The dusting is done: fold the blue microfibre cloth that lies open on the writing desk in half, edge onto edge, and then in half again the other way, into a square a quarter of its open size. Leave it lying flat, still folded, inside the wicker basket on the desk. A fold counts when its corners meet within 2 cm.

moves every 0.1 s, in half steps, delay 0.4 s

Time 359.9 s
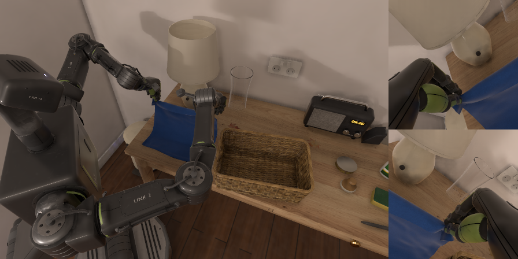C548 R513669428503598517536483592000t516541625i522552626m502548626r488547622l473549610e494634322 L453671455506599514458515410000t515460626i522447626m503450625r488453621l472451609e380618474

R510534524511500495500 L510534524511500495500
R508526518509500496500 L508524518507500497500
R503516512507500497500 L505516511505500498500
R502508504 L502506504
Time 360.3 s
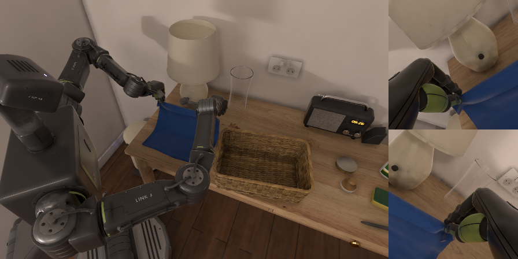C548 R516679436506596527535473590000t516541625i522552626m502548626r488547622l473549610e492641326 L456680463510597523459525412000t515460625i522447627m503450626r488453621l472451609e381622475

hold
hold
hold
hold
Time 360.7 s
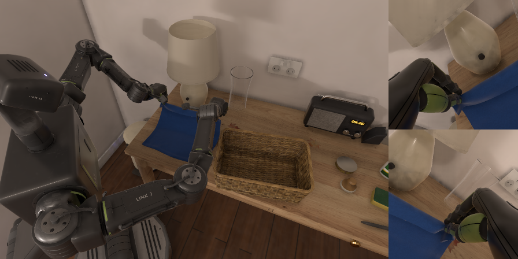C548 R518683440508595531534468588000t516541625i522552626m502548626r488547622l473549610e490645328 L458685466512596527460529413000t515460625i522447627m503450626r488453621l472451609e382624475

R496496491498502501500 L496496491498500501500
R492494482494502501500 L493494484495500502500
R487492471488500503500 L488492473489500505500
R483492462485500505500 L483492462485500506500
R481494456480500504500 L481494456482500508500
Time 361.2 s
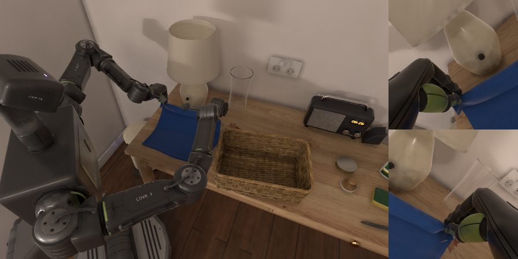C548 R517683439508595530535469588000t516541625i522552626m502548626r488547622l473549610e491645328 L457685465512596525459528413000t515460625i522447627m503450626r488453621l472451609e382624475

R479498452476500506500 L479496452478500510500
R477502453472500506500 L479502452473500512500
R479506452470500507500 L480508454471500513500
R481510456469500505500 L481512456471500513500
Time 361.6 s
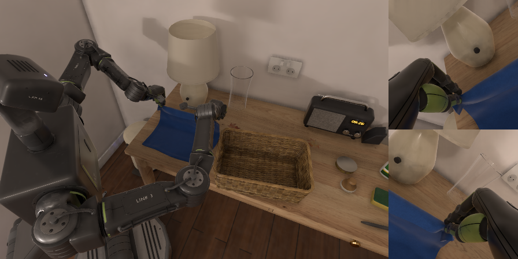C548 R514683432506598520536479591000t516541625i522552626m502548626r488547622l473549610e493641324 L454684458508598516459518411000t515460626i522447627m503450626r488453621l472451609e382623475

R481514458467500504500 L483514457472500515500
R481518462467498504500 L485518461473500514500
R485520467471498504500 L487520466474500511500
R488516477479500503500 L490516476482500508500
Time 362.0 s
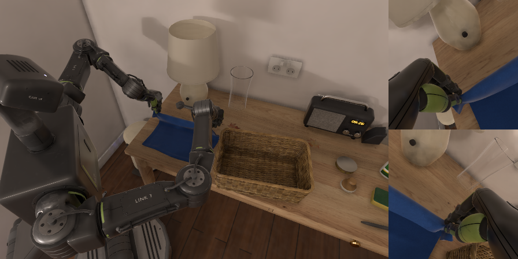C548 R509685420501600496537503593000t517541625i522552626m502548626r488547622l473549610e494637323 L449686446497600493458492409000t515460626i522447626m503451625r488453621l472451609e381623475

R493510484485500500500 L493510484489500505500
R495504489 L496504491495500502500
L498500495
R498498496498500501500
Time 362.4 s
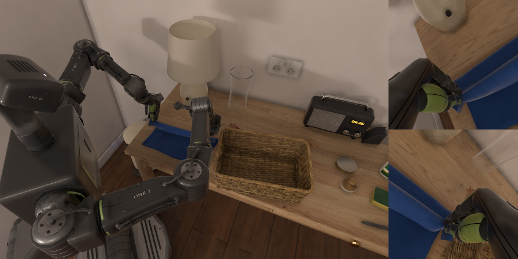C548 R506689414499597477536522591000t517541625i522552626m502548626r488547622l473549610e492635326 L447690440489597477460475412000t515460626i522447626m503451625r488453621l472451609e381624475

R499498498
hold
hold
hold
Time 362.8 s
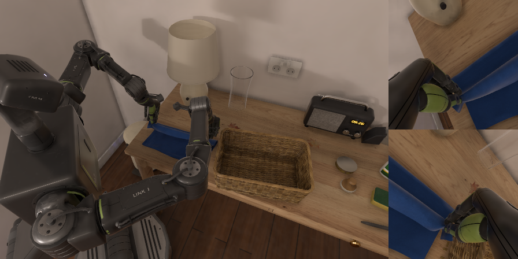C548 R506690413499597474536524590000t517541625i522552626m502548626r488547622l473549610e492634327 L446691439489596475460473413000t515460626i522447626m503451625r488453621l472451609e381624475

hold
L499498498
R498504495498500501500 L498502495496500502500
R495510489494500501500 L495510489493500503500
R493518484488498503500 L495518483487500506500
R491524480485498505500 L493524479484500507500
R490530478483500505500 L490526478482500508500
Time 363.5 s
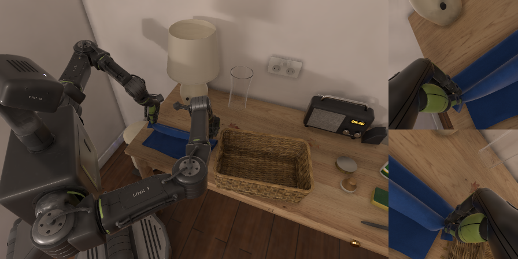C548 R506690413499596473536525590000t517541625i522552626m502548626r488547622l473549610e492635328 L446691439488596474460472413000t515460626i522447626m503451625r488453621l472451609e381624475

R490532478482500504500 L491528480482500508500
R489532481482498504500 L494528481482500508500
R493528484482498504500 L495526483484500507500
R494520487486500504500 L494518487489500505500
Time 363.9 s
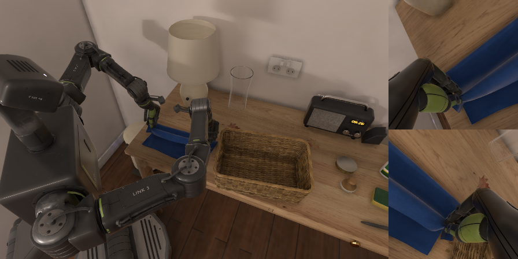C548 R505696409496593463534536587000t517541625i522552626m502548626r488547622l473549610e491636330 L445697435484592464462460417000t515460626i522447626m503451625r488453621l472451609e381626475

R496514491492500501500 L496512491493500503500
hold
L498500496
hold
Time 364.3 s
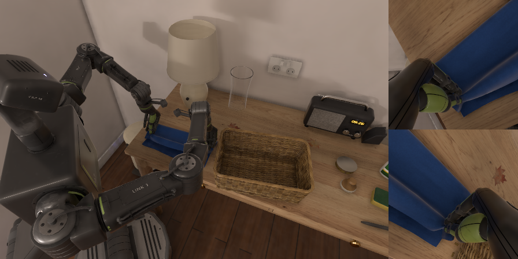C548 R503702405494588452532547582000t517541625i522552626m502548626r488547622l473549610e488639334 L443702431479586453464449422000t515460626i522447626m503451625r488453621l472451609e382628475

hold
R499506494498500501500 L499504498498500501500
R499512492496500502500t504542475m503488493 L498508496496500502500t506456475
R499510492t502530484i497484492m502495495r499505500l499504500 L498506496t504468484i498518492m501505496r499495501l499495501
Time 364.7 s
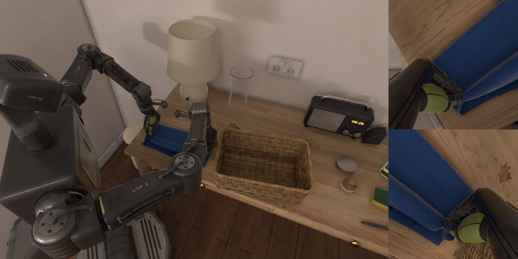C548 R503703405494587451532548581000t517541625i522552626m502548626r488547622l473549610e488639334 L443703430478585452464447423000t515460626i522447626m503451625r488453621l472451609e382629475

Rt500506495i499502499m500509499r499515501l498510501 Lt501492495i499500498m501492499r499489501l499487501
Rt498488499i498510499m501514500r499517500l499517501 Lt500511499i500488499m501487500r500484501l500482500
Rt497484500i496515500m501514500r501511499l500515500 Lt500515499i501486499m501485500r501489499
Rt499481502i497514499m502513500r501508499 Lt500517500i501487499m501487501r501492499
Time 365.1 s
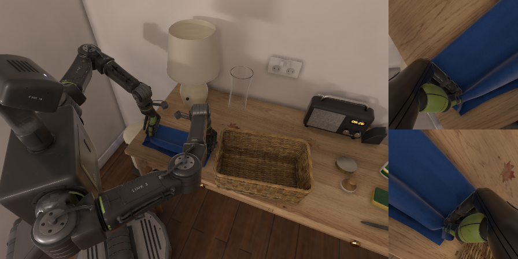C548 R503705404493586449532550580000t517541625i524552626m503549626r487548622l472550610e488640334 L443705430478584450465446424000t515460626i521447626m503450625r487452622l472450609e382629475

Rt499492501i498507500m500506500r501504500l501504499 Lt500508500i500495499m500494500r500495499l501497500
Rt500499500i499501500m500502500 Lt500501500i500501500m500499500l501498500
L499498498
hold
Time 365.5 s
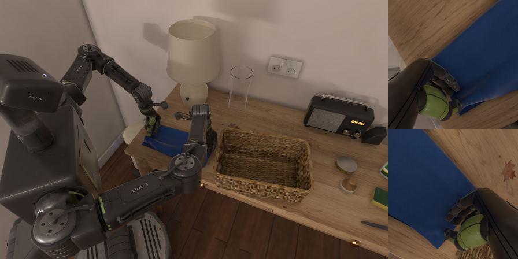C548 R503705403493586449532550580022t515528624i522565625m504564625r487564621l472567610e488640334 L443705430478584450465446424023t515472624i521433625m504434625r488437621l472433609e382629475

hold
R499496498 L499496498
R499494498 L499494498
R499490498 L499490498
R497488497 L498488496
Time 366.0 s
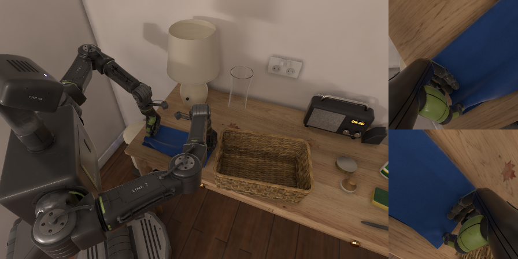C548 R503705404493586449532550580024t515527624i521567625m504567625r488567622l472569609e488640334 L443705430478584450465446424025t515473624i521434625m504433625r487433621l473431609e382629475

R497480499506500499500 L501480497505500498500
R498472501512500497500 L505472498513500494500
R496458502519502494500 L508462494520500491500
R495448498524502494500e524486455 L512452493524502490500e521472497
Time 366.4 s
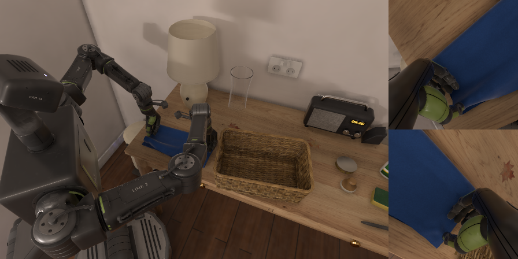C548 R503704404493586449532550581024t515527624i521567625m504567625r488567622l472569609e488639334 L443703430478584450465446424025t515473624i521434625m504433625r487433621l473431609e382629475

R490442493526502495500 L513448490524500490500
R486444489526502495500 L512448488522500490500
R482448488524500494500 L511456484518500492500
R480456489520500496500 L509464485515500495500
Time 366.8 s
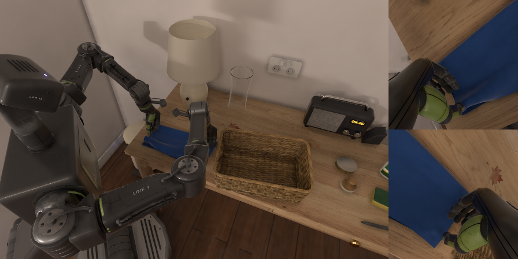C548 R502694405496593463534536587024t515527624i521567625m504567625r488567622l472569609e492636327 L446695430484592464461461417025t515473624i521434625m504433625r487433621l473431609e385625475

R485470491513502499500 L508472488511500495500
R490480493508502499500 L505482491505500498500
R494490496 L502490495
L499494498502500499500
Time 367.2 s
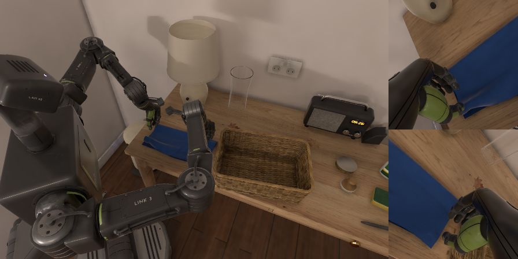C548 R498685403500598479536520591024t515527624i521567625m504567625r488567622l472569609e496633316 L448686428489597476460474412025t515473624i521434625m504433625r487433621l473431609e391619473

R498498496
hold
R498494496t500497500i500503500m500503500r500503500l500503500 L499500498
R497482488504502500500 L500506509
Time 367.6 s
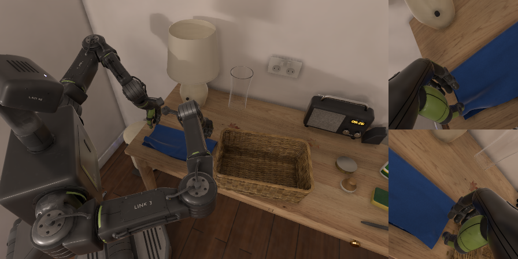C548 R498683403500598481536517591024t515527624i521567625m504567625r488567622l472569609e497632314 L449684428490597478459476412025t515473624i521434625m504433625r487433621l473431609e393618473

R495468478507504501500 L501516522
R493454468510508502500 L500526530
R490444463512510503500 L501536537
R491438460514510502500 L501542537
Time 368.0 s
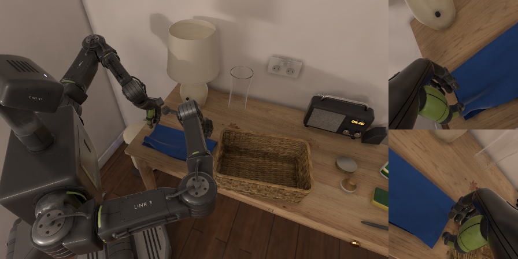C548 R497682402500598482537517591028t515525624i521569625m504569625r488569622l473571609e497631312 L449685429490597478459476412025t515473624i521434625m504433625r487433621l473431609e393619473

R493440459512508501500 L499546533e480518504
R495442459511506500500 L497550528
R495442459508504499500 L496548521
R496442456507504497500 L496540515
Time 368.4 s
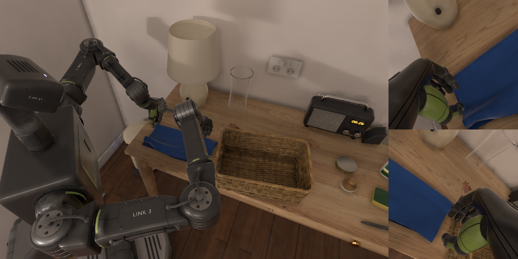C548 R496671395497600491543509590030t515524624i521569626m504570625r488570622l473572609e498627302 L450693436490597478459476412025t515473624i521434625m504433625r487433621l473431609e387624474

R496442456507502495500 L497530508
R497446458505502498500 L499522503
R496452462505502498500 L502516504
R498464470505502498500 L504510509
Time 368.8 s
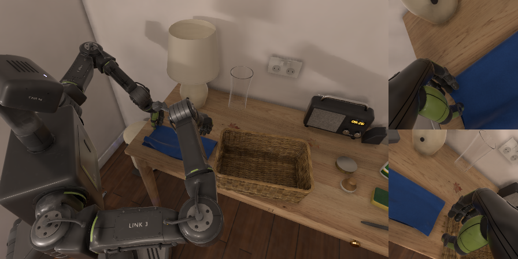C548 R495657386499600499546501589030t515524624i521569626m504570625r488570622l473572609e498623292 L449704442490597478459476412025t515473624i521434625m504433625r487433621l473431609e385627475

R499476478 L506504513
R500486489 L506500515
L507498516e490508502
L506498515e492508501
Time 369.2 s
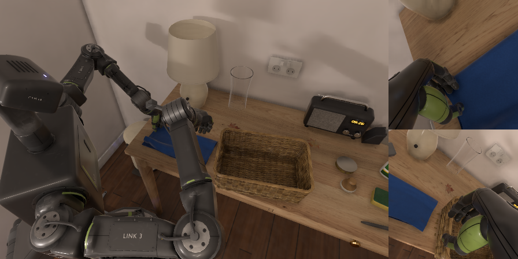C548 R494648380501600503548497588030t515524624i521569626m504570625r488570622l473572609e497619284 L450708443490597478459476412025t515473624i521434625m504433625r487433621l473431609e385629475

L504498514e496506500
R498498496
L500498500
hold
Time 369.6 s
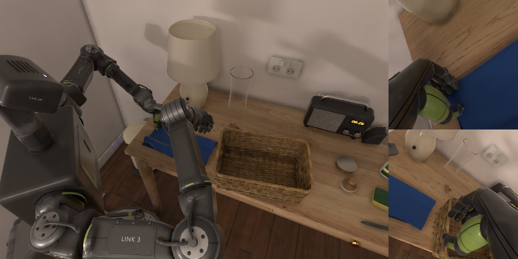C548 R494647379501600503548497588030t515524624i521569626m504570625r488570622l473572609e497619283 L451708447490597478459476412025t515473624i521434625m504433625r487433621l473431609e384630475

hold
hold
R497498497
R493500499502502504500
R488500499505504511500
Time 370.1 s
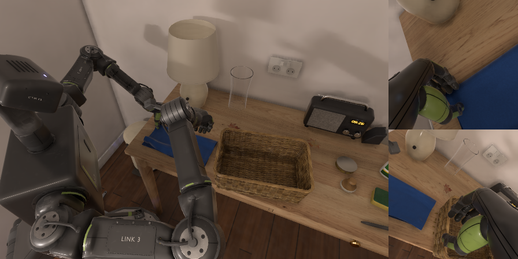C548 R494647378501600503548497588030t515524624i521569626m504570625r488570622l473572609e497619283 L452708448490597478459476412025t515473624i521434625m504433625r487433621l473431609e384630475

R482500499505504517500e499502494
R476500500506506524500e498496495
R470498500507510530500e499502494
R463496501507512536500e500506496
R459492501509514540500e500506489
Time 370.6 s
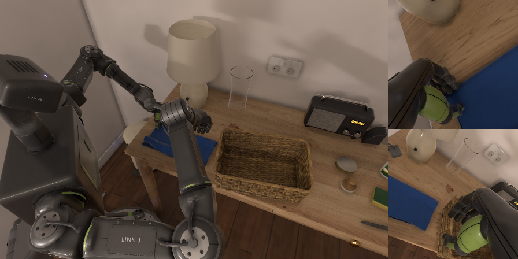C548 R491647379492599506550499587030t515524624i521569626m504570625r488570622l473572609e497619282 L452708448490597478459476412025t515473624i521434625m504433625r487433621l473431609e384630475

R456490500508516547500e500508489
R452484501508518553500e500508489
R451476502509520560500e499508487
R449468503507522565500e498506486
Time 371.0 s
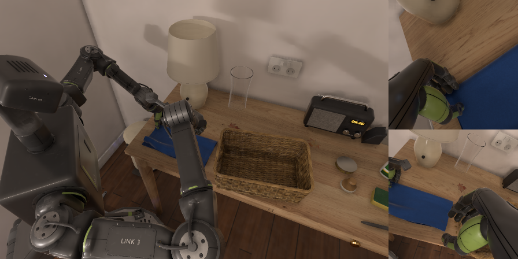C548 R482646380466593513557509582030t515524624i521569626m504570625r488570622l473572609e497620280 L452708448490597478459476412025t515473624i521434625m504433625r487433621l473431609e383631475

R451460502503524571500e499510487
R454452500501526576500e499512487
R459442501500528583500e498512486
R467434499497530587500e497512484
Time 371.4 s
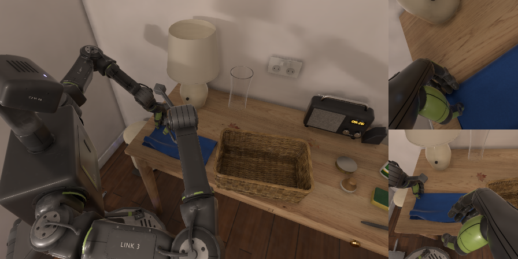C548 R472641381435572524560529574030t515524624i521569626m504570625r488570622l473572609e497621278 L452708448490597478459476412025t515473624i521434625m504433625r487433621l473431609e383631475

R478428499493528593500e497514484
R488420499490526596500e496510482
R500414500489526599500e496512482
R512410501490524601500e496512482
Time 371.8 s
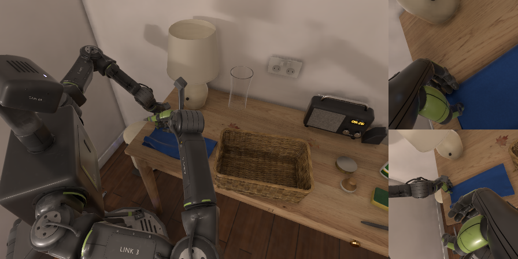C548 R462625383411517543542568561030t515524624i521569626m504570625r488570622l473572609e496624274 L452708448490597478459476412025t515473624i521434625m504433625r487433621l473431609e383631475

R527412501489520603500e497510488
R541416499486516607500e498514490
R553422496485514609500e496512486
R566432495483510610500e495508485
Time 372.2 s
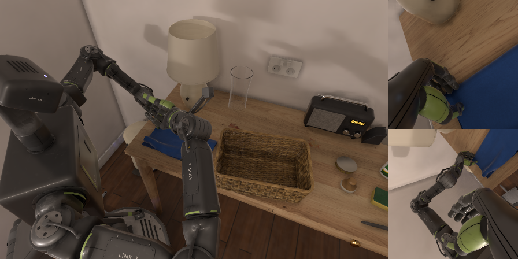C548 R463607384426465558499586551030t515524624i521569626m504570625r488570622l473572609e495626270 L452708448490597478459476412025t515473624i521434625m504433625r487433621l473431609e383630475

R574444494482508613500e496512486
R579456491481504615500e496514486
R582470488484500617500e495512483
R582486488484496617500
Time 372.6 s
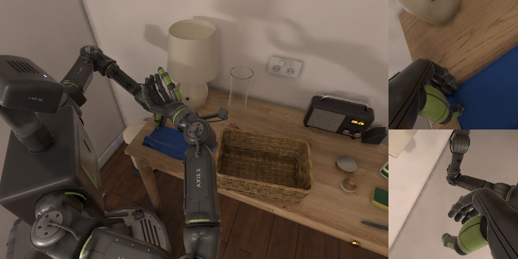C548 R476590384477432570440566545030t515524624i521569626m504570625r488570622l473572609e494627267 L452708448490597478459476412025t515473624i521434625m504433625r487433621l473431609e383631475

R578500489483494615500
R573512487485492614500
R564518487488490612500e494510487
R559520489490494601500e496506491
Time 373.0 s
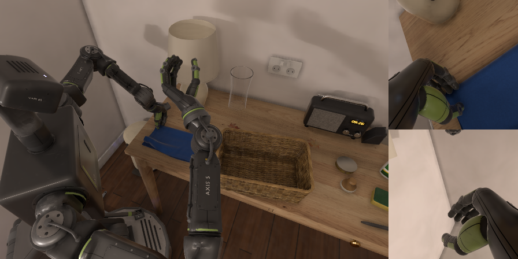C548 R496584383533449579408502540030t515524624i521569626m504570625r488570622l473572609e493629264 L452708448490597478459476412025t515473624i521434625m504433625r487433621l473431609e383631475

R555514495486504578500
R547514508480514553500e505494511
R532526523469514540500e511486530
R517548538458506538500e514484537
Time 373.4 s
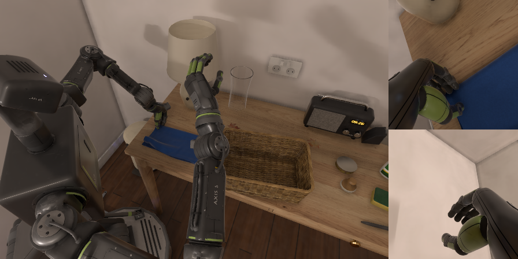C548 R513590381553500585438432539030t515524624i521569626m504570625r488570622l473572609e492630261 L452708448490597478459476412025t515473624i521434625m504433625r487433621l473431609e383631475

R499568548453500543500e515474548
R486574548452496545500
R475574537451496543500
R463564525453494538500
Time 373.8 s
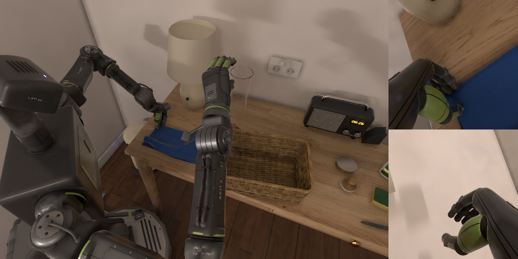C548 R519600387552539576464429561030t515524624i521569626m504570625r488570622l473572609e494627266 L452708448490597478459476412025t515473624i521434625m504433625r487433621l473431609e384630475

R459558516455494533500e503466542
R456552509456494530500e500462539
R454544500459492527500e499468538
R455536496462492523500e499478533
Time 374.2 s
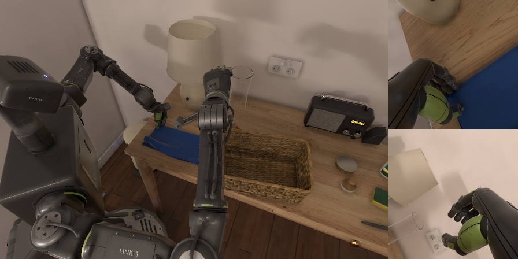C548 R514616394534573559480444580030t515524624i521569626m504570625r488570622l473572609e496621277 L452708448490597478459476412025t515473624i521434625m504433625r487433621l473431609e383631475

R457528493468492521500e498478529
R460522489471494517500e497478528
R466516487473494514500e495478524
R470512487477494512500
